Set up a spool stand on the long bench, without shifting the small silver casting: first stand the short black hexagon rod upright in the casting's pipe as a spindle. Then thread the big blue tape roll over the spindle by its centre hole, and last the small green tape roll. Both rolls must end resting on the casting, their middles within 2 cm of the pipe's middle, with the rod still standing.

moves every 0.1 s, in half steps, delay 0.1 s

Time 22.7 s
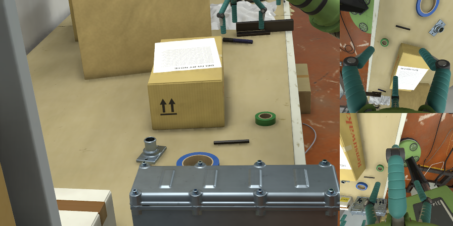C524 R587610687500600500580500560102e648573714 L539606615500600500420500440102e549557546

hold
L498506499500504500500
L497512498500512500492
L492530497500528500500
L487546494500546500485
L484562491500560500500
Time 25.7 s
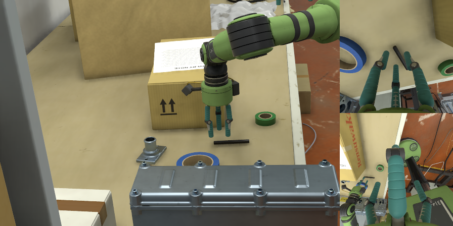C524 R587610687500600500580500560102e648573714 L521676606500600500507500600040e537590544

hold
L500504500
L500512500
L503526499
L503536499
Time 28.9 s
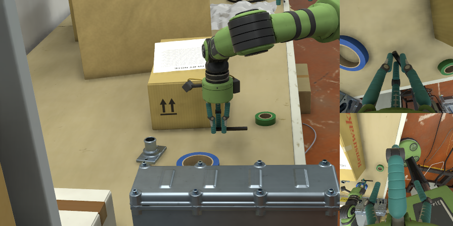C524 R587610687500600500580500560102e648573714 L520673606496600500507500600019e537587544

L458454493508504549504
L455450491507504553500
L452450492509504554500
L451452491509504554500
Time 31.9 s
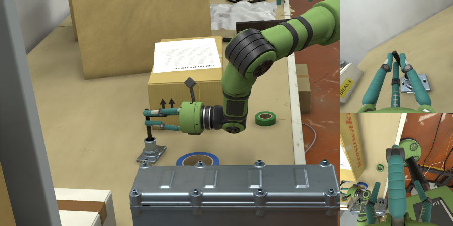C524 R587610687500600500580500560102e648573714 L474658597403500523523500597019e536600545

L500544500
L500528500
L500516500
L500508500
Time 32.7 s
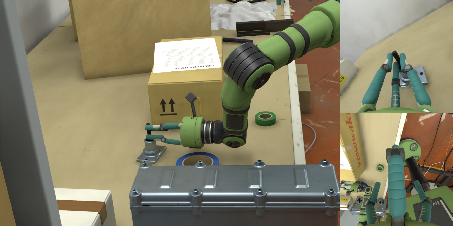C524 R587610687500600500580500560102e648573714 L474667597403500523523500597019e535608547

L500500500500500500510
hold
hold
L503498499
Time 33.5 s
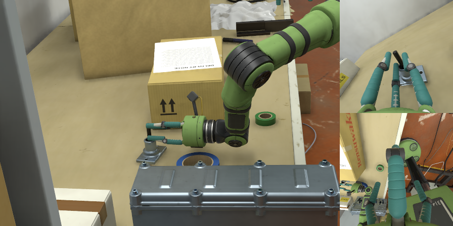C524 R587610687500600500580500560102e648573714 L476666597403500523523500597029e535607547

L554440488
L548434490
L538442494
L522462496
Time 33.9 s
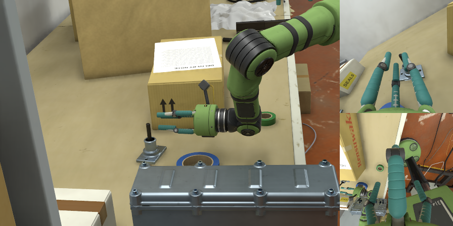C524 R587610687500600500580500560102e648573714 L484657595403501523523500597029e537599544

hold
L503494499
hold
hold
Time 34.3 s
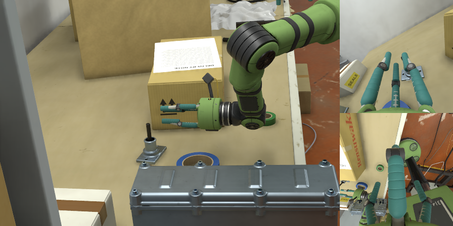C524 R587610687500600500580500560102e648573714 L486654594403500523523500597029e537595543

hold
L505502496497500493500
L510506492496500485500
L523510484491502467500
L533516477487504452507
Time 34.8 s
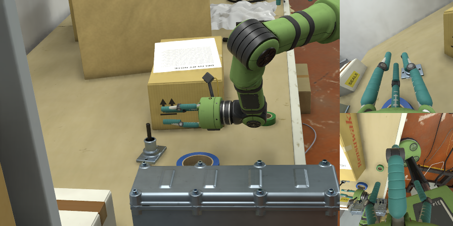C524 R587610687500600500580500560102e648573714 L487654594403506523523500597029e538593542

L545518470482504442500e539388478
L550520466479504435500
L554520467479504432500
L555520465480506430506
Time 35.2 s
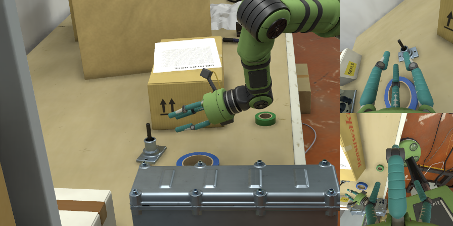C524 R587610687500600500580500560102e648573714 L494657589411540523526502597036e543577540

L555522465480506430500
L555522465480506430500
L553524468480506430500
L552526470480506430500
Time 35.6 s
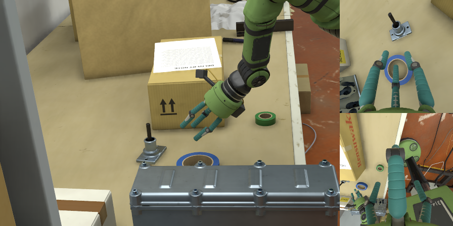C524 R587610687500600500580500560102e648573714 L503661582435574518530503595042e551558543

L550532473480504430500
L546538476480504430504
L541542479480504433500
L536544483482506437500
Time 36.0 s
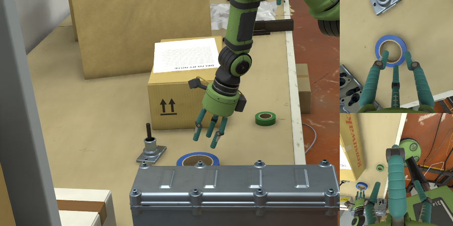C524 R587610687500600500580500560102e648573714 L512667577470595508533502594044e549546561

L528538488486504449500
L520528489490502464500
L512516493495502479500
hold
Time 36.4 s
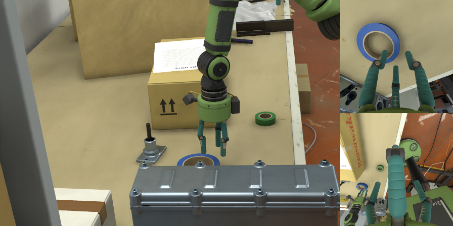C524 R587610687500600500580500560102e648573714 L516673575498600501536500593046e540549580

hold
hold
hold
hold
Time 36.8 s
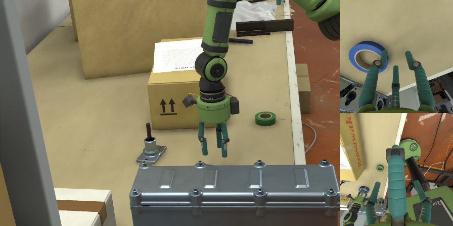C524 R587610687500600500580500560102e648573714 L516673575500600500536500593046e539550582

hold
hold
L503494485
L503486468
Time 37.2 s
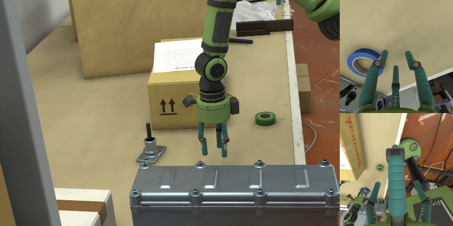C524 R587610687500600500580500560102e648573714 L516673575500600500536500593046e539550582

L507470437
L509462409
L512476394500502500500
L514504395
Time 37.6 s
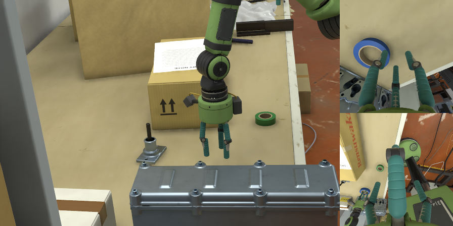C524 R587610687500600500580500560102e648573714 L517668564500600500536500593046e542547576

L511528420
L505538450497502501500
L500528478
hold
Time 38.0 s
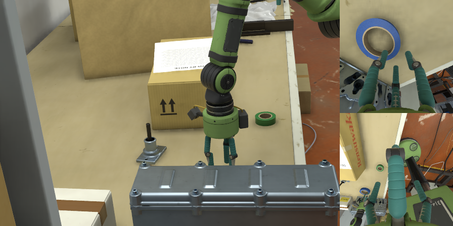C524 R587610687500600500580500560102e648573715 L519672551500600500537500593046e543550565

L500504500
L502500501500500500500
hold
hold
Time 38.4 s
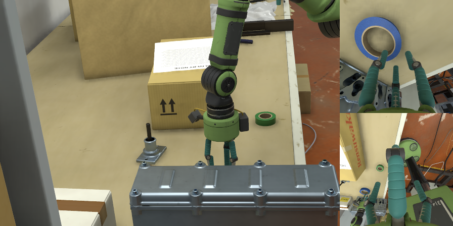C524 R587610687500600500580500560102e648573714 L519673551500600500538500593046e542551564

L498506499
L500512500
L500524500
L500534500
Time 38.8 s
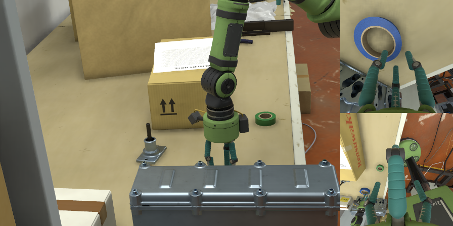C524 R587610687500600500580500560102e648573714 L519674551500600500538500593046e542552564

L500538500
L500534500
L500524500
L500514500
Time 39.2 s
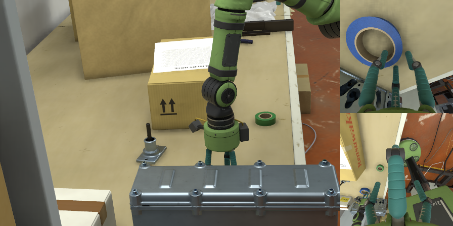C524 R587610687500600500580500560102e648573714 L519680551500600500538500593046e539557562

L500506500
hold
L500502500
L500502500500500500460
L500500500500500500460
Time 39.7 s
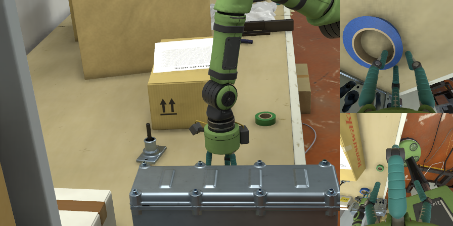C524 R587610687500600500580500560102e648573714 L519682551500600500538500593046e538558562

L500500500500500500460
L500500500500500500475
L500498500
L500490500
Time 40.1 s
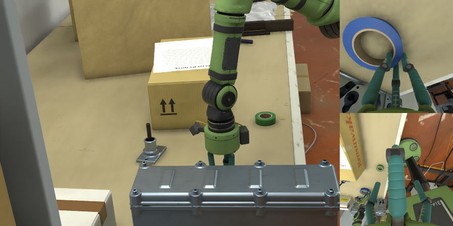C524 R587610687500600500580500560102e648573714 L519682551500600500538500593024e538558562

L500480500
L500462500
L500450500
L500450500
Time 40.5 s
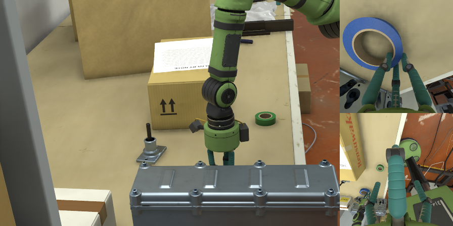C524 R587610687500600500580500560102e648573714 L519679551500600500538500593024e540556562

L500462500
L500478500
hold
hold
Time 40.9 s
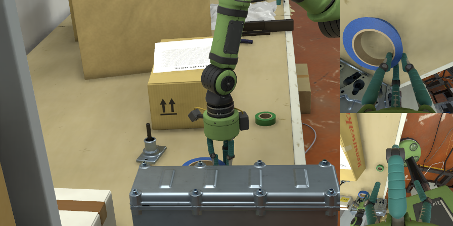C524 R587610687500600500580500560102e648573714 L519672551500600500538500593024e543551564

hold
hold
L494490508500504500500
L486478517500512500500
L469456535500522500500
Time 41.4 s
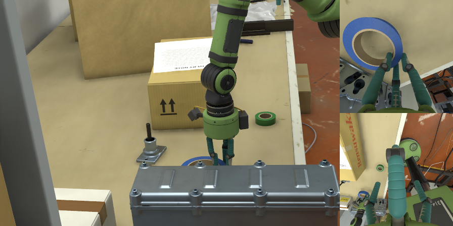C524 R587610687500600500580500560102e648573714 L519672551500600500538500592024e543550564

L456440550500532500500
L443428565500542500500e515464556
L435428574500546500500e514470558
L428436584502548501500e508482544
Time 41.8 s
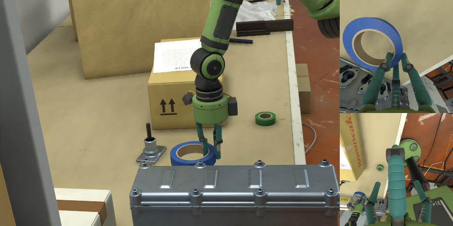C524 R587610687500600500580500560102e648573714 L512663558500600500553500585024e545545571

L423448588502550501500e501496520
L420464593502548501500e488512499
L417480593500546500500e475528487
L418494592502542501500e462544481
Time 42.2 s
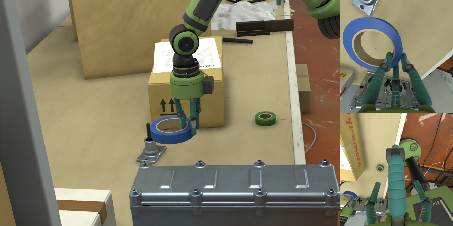C524 R587610687500600500580500560102e648573714 L500653573501600500575500566024e545544577

L421502587502540501500e457552488
L436506568501530503500e465544498
L457506548501520503500e474534506
L477504526e485518507
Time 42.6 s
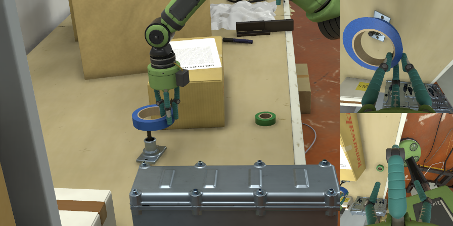C524 R587610687500600500580500560102e648573714 L486653588501600500588499547024e539551575

L492500512502504501500e495506504
hold
hold
hold
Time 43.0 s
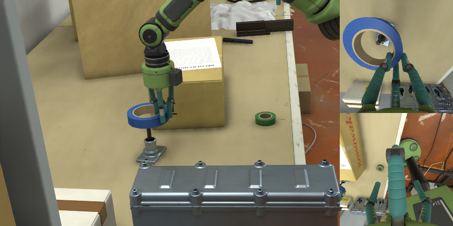C524 R587609687500600500580500560102e648573714 L484653591500600500590500543024e537554576

L500508500
L500520500
L500542500
L500560500
